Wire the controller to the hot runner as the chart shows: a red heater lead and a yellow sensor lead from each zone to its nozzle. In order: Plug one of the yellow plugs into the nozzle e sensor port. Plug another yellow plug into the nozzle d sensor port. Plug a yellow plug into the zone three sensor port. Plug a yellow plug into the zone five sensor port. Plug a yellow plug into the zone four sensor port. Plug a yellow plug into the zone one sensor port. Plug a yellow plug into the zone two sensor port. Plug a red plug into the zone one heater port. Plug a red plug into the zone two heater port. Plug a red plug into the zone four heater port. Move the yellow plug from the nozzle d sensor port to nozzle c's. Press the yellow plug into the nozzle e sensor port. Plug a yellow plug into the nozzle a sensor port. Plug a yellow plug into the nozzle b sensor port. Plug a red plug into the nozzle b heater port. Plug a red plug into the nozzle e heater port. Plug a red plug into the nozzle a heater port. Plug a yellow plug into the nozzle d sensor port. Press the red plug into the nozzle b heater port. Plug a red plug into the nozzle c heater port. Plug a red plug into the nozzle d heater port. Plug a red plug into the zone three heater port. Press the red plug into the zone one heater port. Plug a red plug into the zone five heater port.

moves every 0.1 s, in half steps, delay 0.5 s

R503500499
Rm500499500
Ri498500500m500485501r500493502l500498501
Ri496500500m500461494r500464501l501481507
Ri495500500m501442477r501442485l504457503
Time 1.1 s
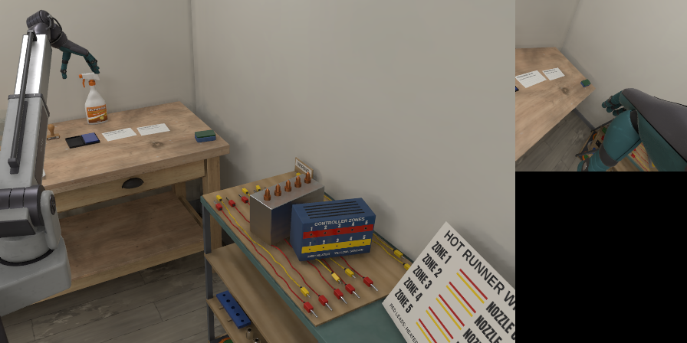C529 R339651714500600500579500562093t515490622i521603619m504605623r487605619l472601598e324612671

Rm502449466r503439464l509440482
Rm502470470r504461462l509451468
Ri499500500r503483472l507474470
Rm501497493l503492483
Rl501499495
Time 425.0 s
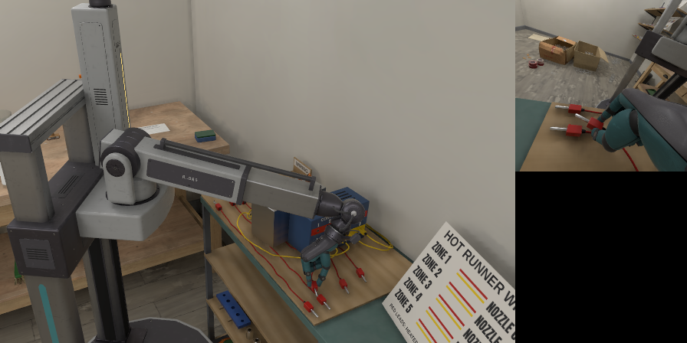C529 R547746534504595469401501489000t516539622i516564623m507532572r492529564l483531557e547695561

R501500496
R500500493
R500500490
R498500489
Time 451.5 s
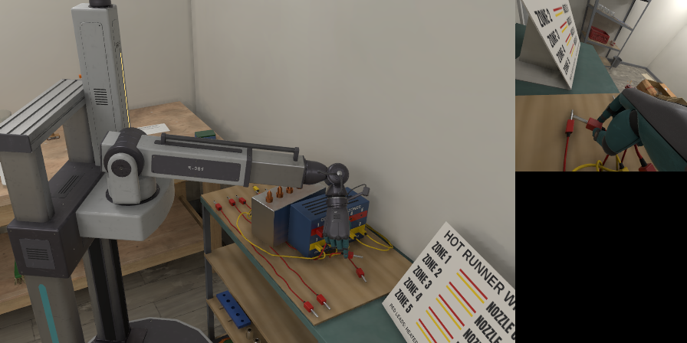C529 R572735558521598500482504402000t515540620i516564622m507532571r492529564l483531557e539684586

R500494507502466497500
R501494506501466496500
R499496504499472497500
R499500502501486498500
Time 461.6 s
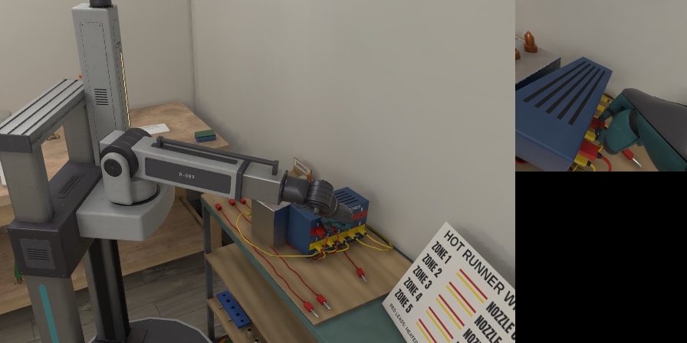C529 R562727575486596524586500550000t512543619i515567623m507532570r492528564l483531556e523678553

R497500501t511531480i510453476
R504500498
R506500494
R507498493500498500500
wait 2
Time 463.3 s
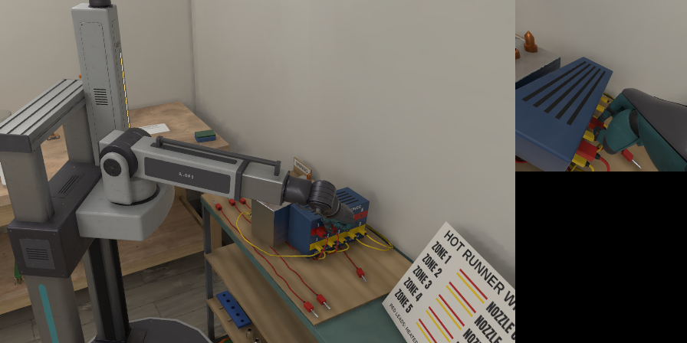C529 R563727575485596523586500552000t514542620i516565623m507532570r492528564l483531556e524678552

Rt500495499i500504500m500500501r501500500l500500501
Rt501490501i500506500m500500503r500501505l500500502
R502496497500502500500t501489502i499506500m500502511r500501506l500500508
R508478488500508500500i499502500m500501508l500499508
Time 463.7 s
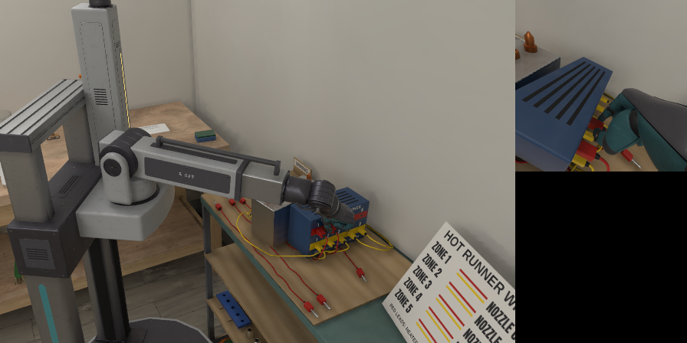C529 R563727575486596523586500552000t514540620i516568623m507532570r492528564l483531556e524678552

R512462479500516500500t500495501i499499500m499503511r499501504l499501509
R515468478502524501500i500498500m499502507r499501503l499501506
R516484480502530501500i500497500m499503507r499501503l500501505
R517494482500534500500i500497500m500501503r500501503
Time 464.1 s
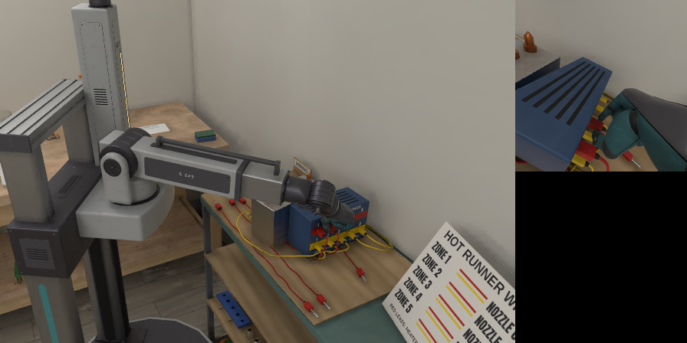C529 R563727575486596523586500551004t515533620i516573623m507532572r492529567l483531558e524678552

R516496487500536500500i500497500m500501502r500501503l501501502
R517498490501536498500i500497500l500501502
R516500491501536498500r500500502
R513500492500536500500
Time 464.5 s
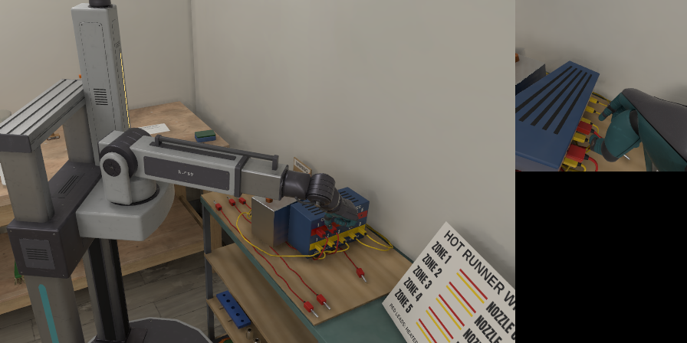C529 R566721571489596526592500538012t515527622i515573623m506535584r492530574l482531567e523673551

R513500492500536500500l501501501
R513500495500536500500
R513500495500534500500
R513498492500534500500
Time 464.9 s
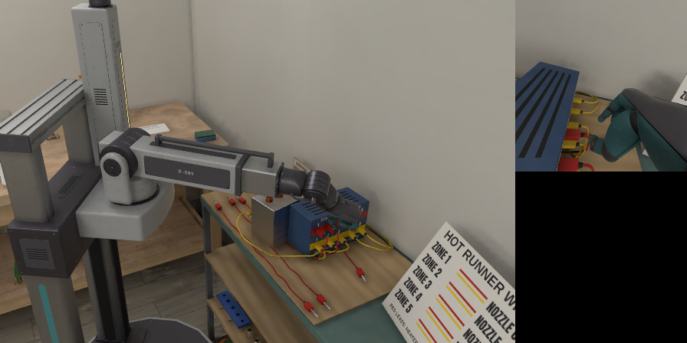C529 R569720568496596529599500513011t515527622i515569623m506536586r492531577l482532569e520672553

R511500491500536500500
R510502490498536499500
R510502490498536499500
R510502492499536502500
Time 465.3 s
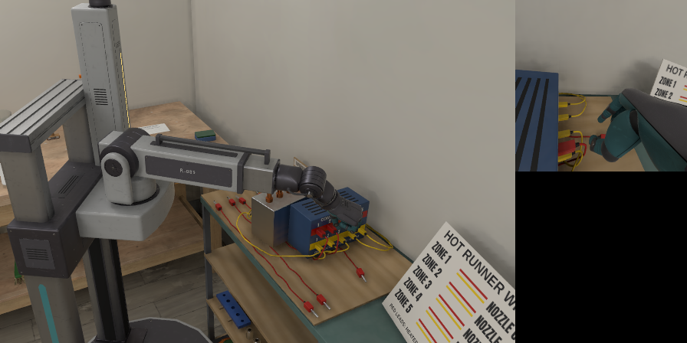C529 R572720567504596529599500485011t515527622i515568623m506536587r492531579l482532570e518672558

R511502491499536502500
R511504491499536502500
R510504492499536502500
R510504492498536499500
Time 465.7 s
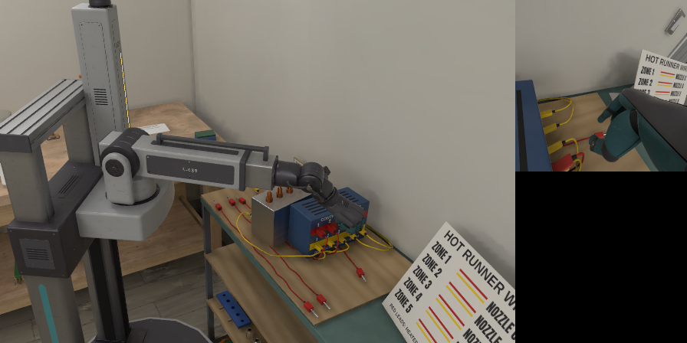C529 R575720565512595527591500459011t515527622i515568623m506536587r492531579l482532570e518672563

R508506491498536499500
R508506491499534502500
R510506492499534502500
R510508492499536502500
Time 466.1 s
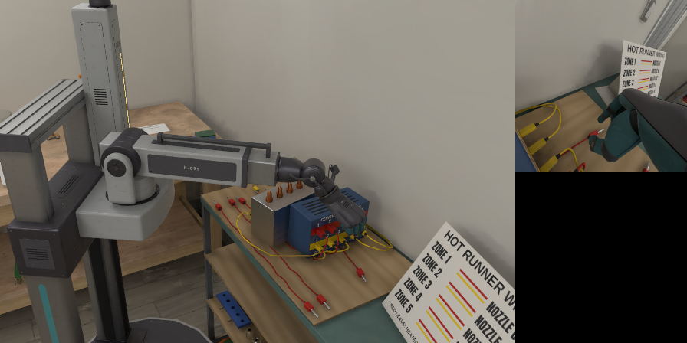C529 R577720563518596523577501436011t515527622i515568623m506536587r492531579l482532570e519673569

R508508496499534502500
R505504496500520500500
hold
hold
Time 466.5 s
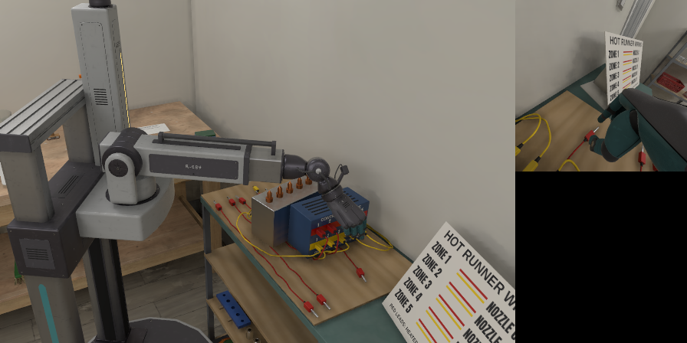C529 R579721561523596517557500418011t515527622i515568623m506536587r492531579l482532570e523673575

hold
R504504498500516500500
R506506494500530500500
R509508494499536502500
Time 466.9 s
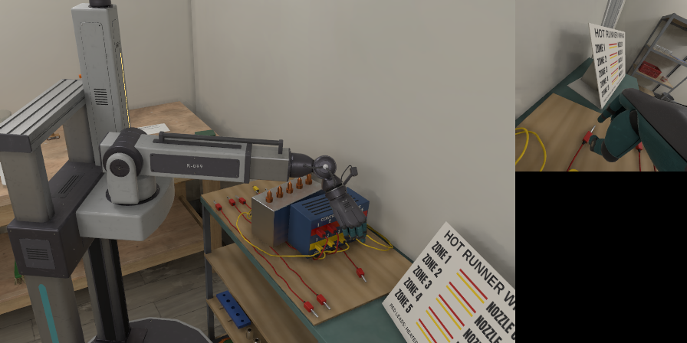C529 R580723560526596512540500408011t515527622i515568623m506536587r492531579l482532570e528674579

R507508493499536502500
R506510494501536503500
R508514496502534501500
R509516494500536500500
R507518493499536502500
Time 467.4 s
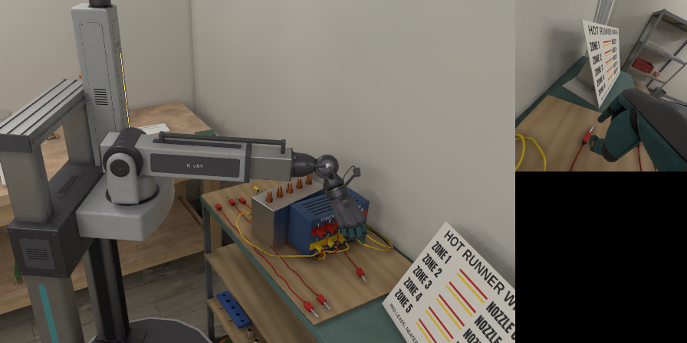C529 R581723559527596509529500404011t515527622i515568623m506536587r492531579l482532570e531675581

R508518496501534503500
R508520496501536503500
R508520496499536502500
R507520497500534500500
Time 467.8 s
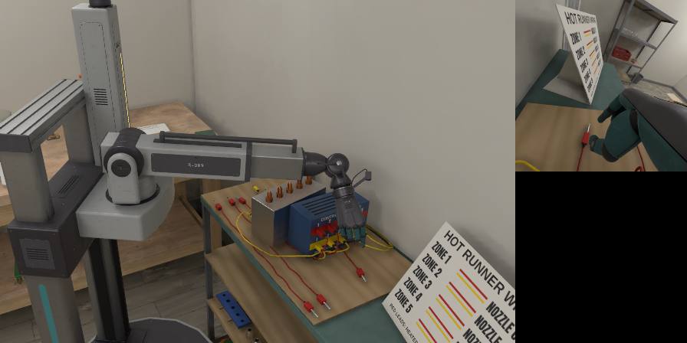C529 R582726558528596501502501400011t515527622i515568623m506536587r492531579l482532570e539677585

R505522496502534501500
R505522496501536503500
R504520498501536503500
R504518498502534501500
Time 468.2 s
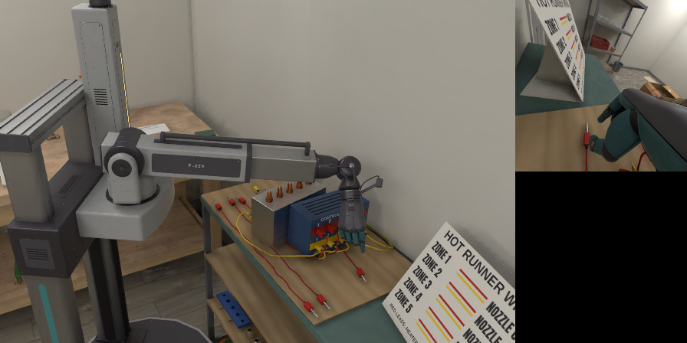C529 R584730557526596494475501403011t515527622i515568623m506536587r492531579l482532570e549680587

R501518498500536500500
R501518498500536500500
R502518501502534501500
R500520500502536501500
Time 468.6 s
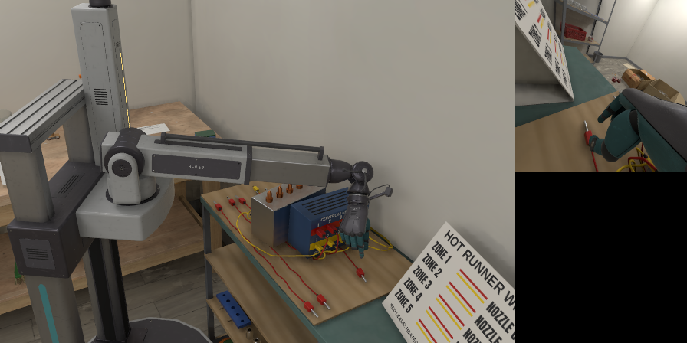C529 R585734556523596487450500414011t515527622i515568623m506536587r492531579l482532570e559684588

R500520500500536500500
R500518500500534500500
R500518500502534501500
R497518501502534501500
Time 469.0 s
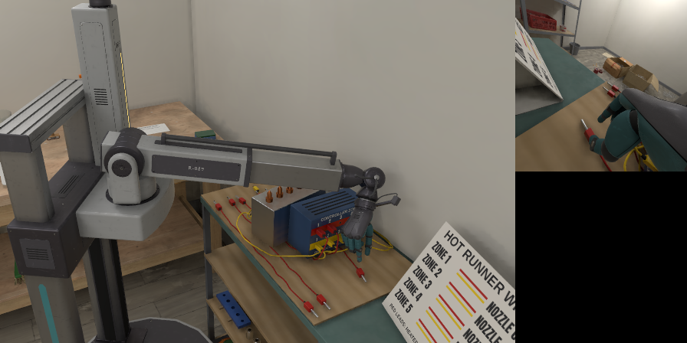C529 R585738556519596482431500428011t515527622i515568623m506536587r492531579l482532570e568688587

R497514501500528500500
R499510502500518500500
R500506500502508501500
hold
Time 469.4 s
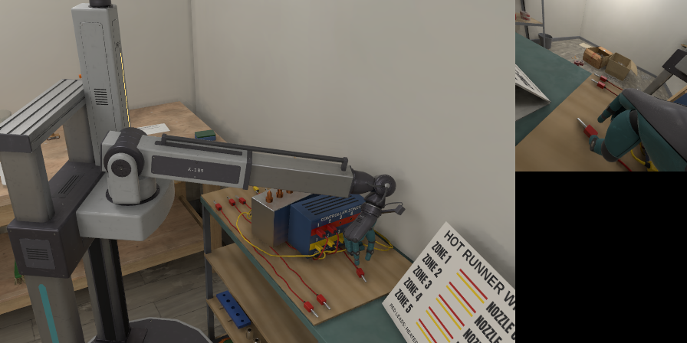C529 R584742556513596477412501452011t515527622i515568623m506536587r492531579l482532570e576692584

hold
R501498498500500500500
hold
R501502498
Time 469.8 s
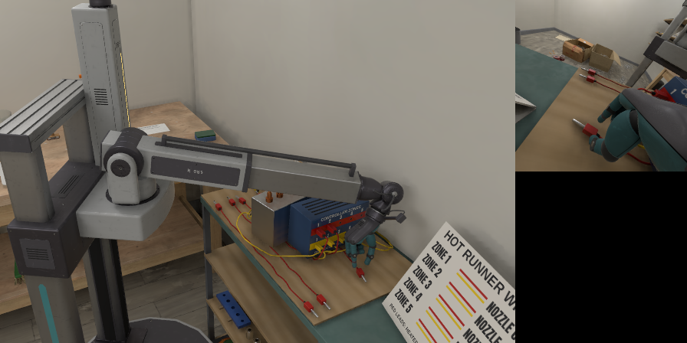C529 R584745557508596475405501470011t515527622i515568623m506536587r492531579l482532570e581695581

R499508497500502500500
R501510496
R502510497500502500500
R501512498500504500500
R499512497
R499510497
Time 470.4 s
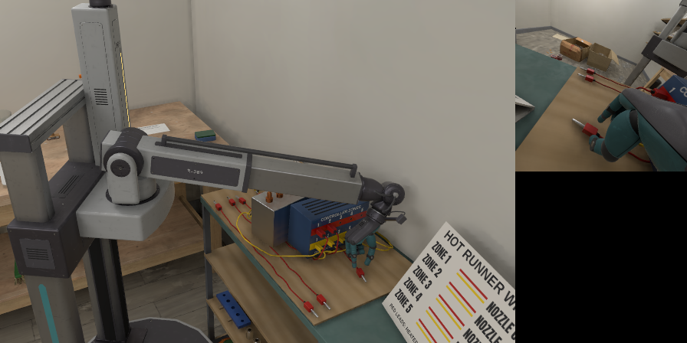C529 R584746557507597475404500472011t515527622i515568623m506536587r492531579l482532570e581695581

R501510498
R501512498
R501510498
hold
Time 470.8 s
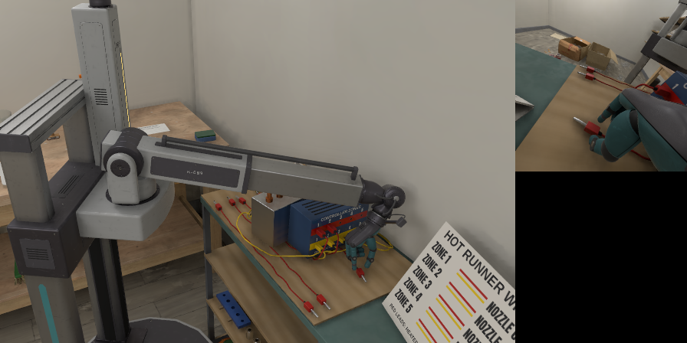C529 R584748556507596475403500475011t515527622i515568623m506536587r492531579l482532570e582697580

hold
hold
hold
hold
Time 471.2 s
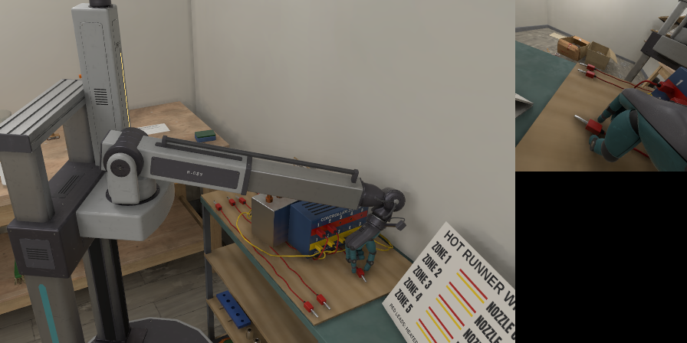C529 R584751556507596475403500475011t515527622i515568623m506536587r492531579l482532570e582699580

R499498497
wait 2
Ri500498500
Rt500504500i500494499
hold
Rt500504500
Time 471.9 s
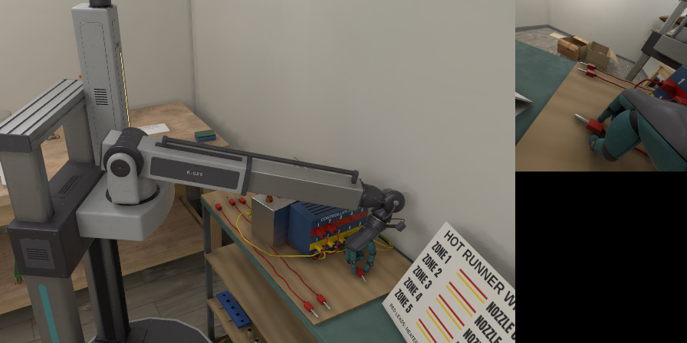C529 R584751556507596475403500475011t515527622i515568623m506536587r492531579l482532570e582700580

Rt500504500i500501500
hold
Rt500504500
Rt500504500
Rt500504500i500501500
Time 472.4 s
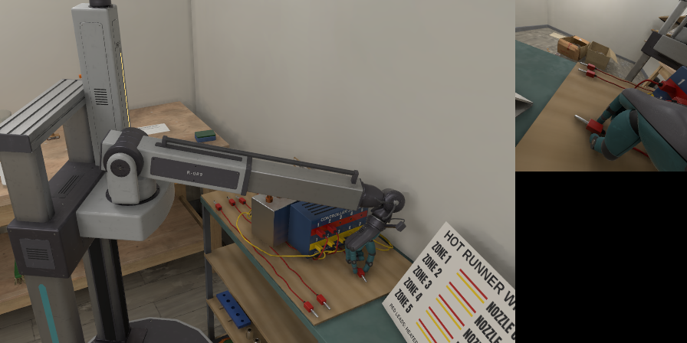C529 R584751556507596475403500475005t515530622i516563622m506536587r492531579l482532570e582700580

Rt500504500i499505500
Rt500503499i500501500r500500499
Rt503519491i503481495m500499497r500499497l501499498
Rt505532480i506464486m500498496r500499496l501499496
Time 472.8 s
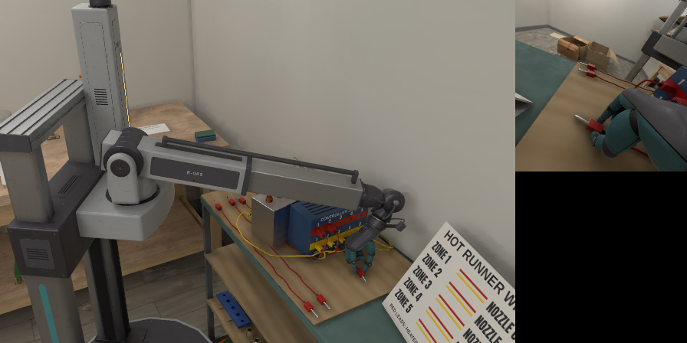C529 R584751556507596475403500475002t515534622i516564622m506536587r492531579l482532570e582700580

Rt506536476i508459481m500498496r500499496
Rm500498496r500499496l501499496
Ri507460480m501498496r500499496l501499496
Rt506533478i508459480m501498496r500499496
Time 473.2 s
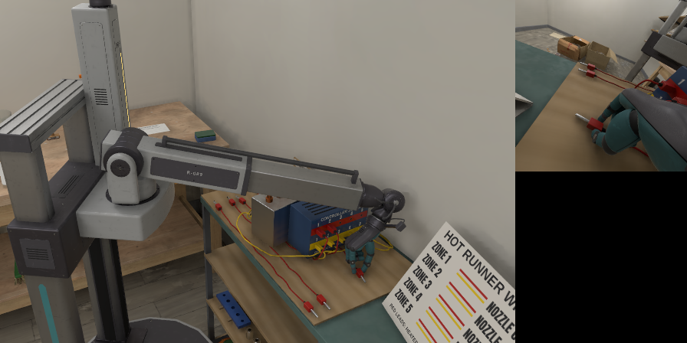C529 R584751556507596475403500475000t515538621i515567622m506536587r492531578l482532570e582700580

Rm500499496r500499496l501500496
Rm500499496r500499496l501500496
hold
R503496502500494500500m500499496r500499496l500500497
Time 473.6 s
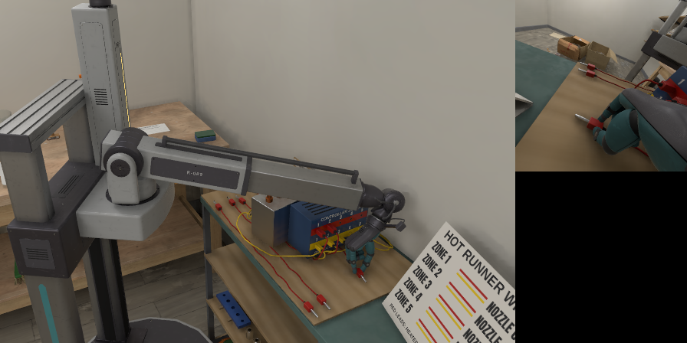C529 R584751556507596475403500475000t515541620i516565622m506535583r492530574l483531565e582700580

R507492507500486500500m500499496r500499496
R510488514500476500500
R512484518500468500500m500499496r500500497l500501499
R512484518500466500500m500499496
R510486514500466500500
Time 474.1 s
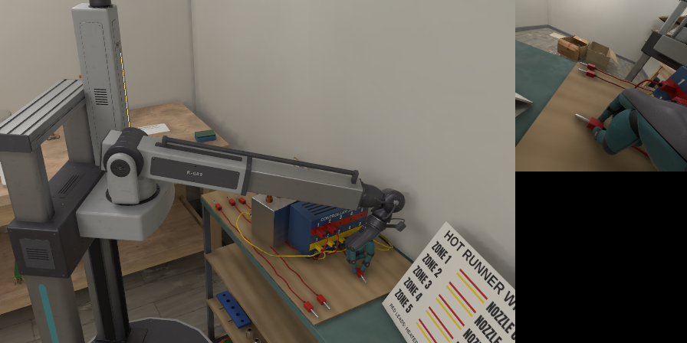C529 R584751556507596475403500475000t516541620i516565622m507534579r492529569l484531560e582700580

R510486514502464501500t505532479m500500496r500501498l501500500
R509486511503464502500
R509488508504466505500
R506490509504466505500
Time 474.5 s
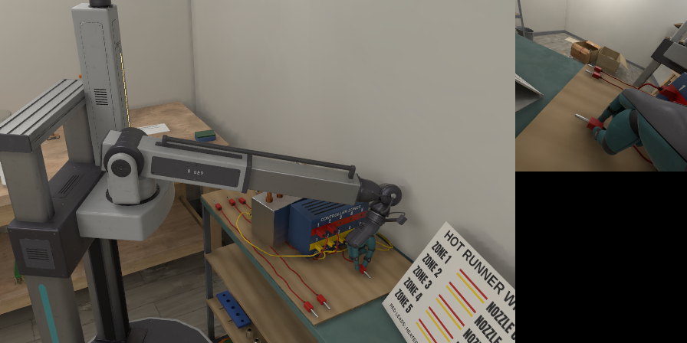C529 R586749558510597476408500462000t516541620i516565622m507533576r492528566l483531558e580697585

R506490509503466502500
R507490512503466502500
R507490512503466502500
R505490511502466501500
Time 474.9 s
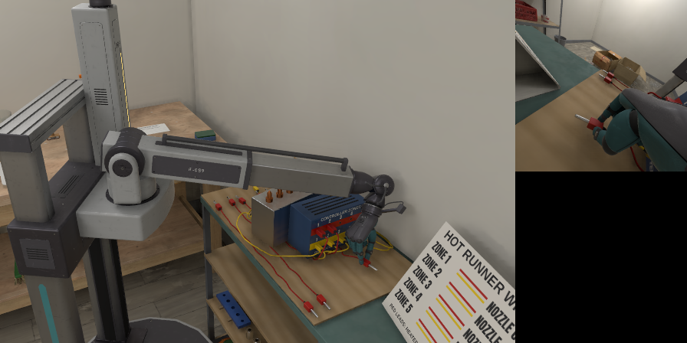C529 R589746562516597481423500436000t515541620i516565622m507533570r492528564l483531556e575694591

R503490509502464501500
R503492509503464499500
R502492508503466499500
R502492508503466499500
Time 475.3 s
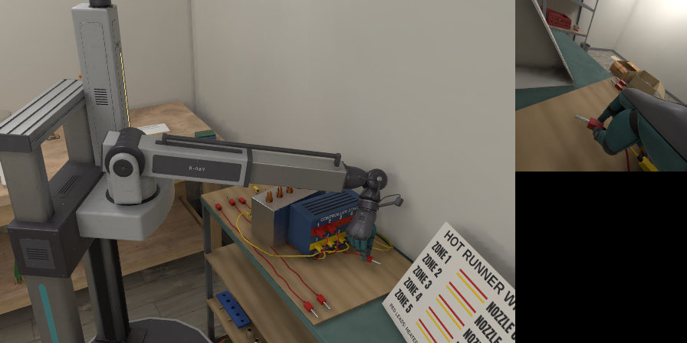C529 R590744565516598488442500418000t515541620i516565622m507533570r492529564l483531556e570692594

R502492508503466499500
R500494510501466498500
R500494510501466498500
R502494508501466498500
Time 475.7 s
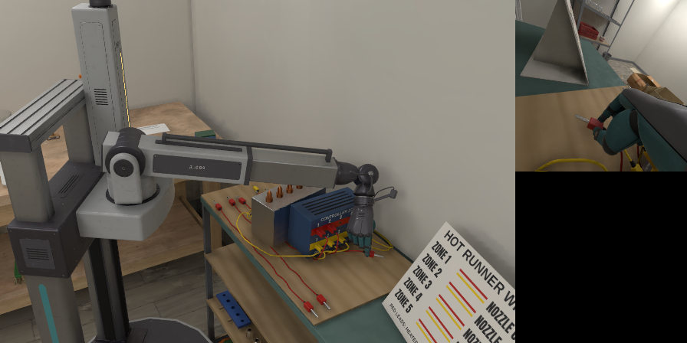C529 R591742568518598495466501406000t515541620i516565622m507533570r492529564l483531556e563690596

R500494507501466498500
R498496506502466497500
R498496506503464495500t506531480i508458479
R498496506502466497500
